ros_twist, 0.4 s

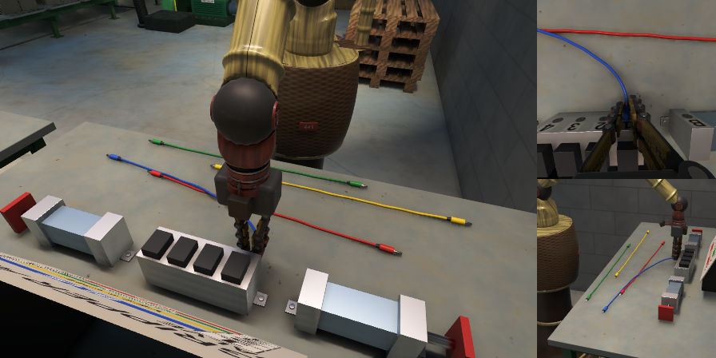R 721 -173 57, -3 1 -100, 33 94 0, 12. Camera 1090 -160 518, -78 3 -63, 3 100 2

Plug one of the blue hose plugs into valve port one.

twist: {linear: {x: -0.025, y: 0.007, z: -0.014}, angular: {x: 0.00, y: 0.00, z: 0.00}}
gripper: {position: 0.000}
